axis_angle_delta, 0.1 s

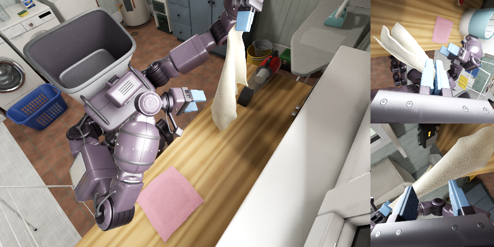R 603 107 343, 44 80 -41, -43 -22 -88, 56. L 632 314 510, 20 -56 -81, -8 -83 55, 3. Camera 879 -204 820, -43 37 -82, 76 64 -11

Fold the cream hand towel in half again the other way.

right position: 0.0 0.0 0.0
left position: 0.0 0.0 0.0; rotation: -0.18 -0.55 -0.81 0.1; gripper: 0.3
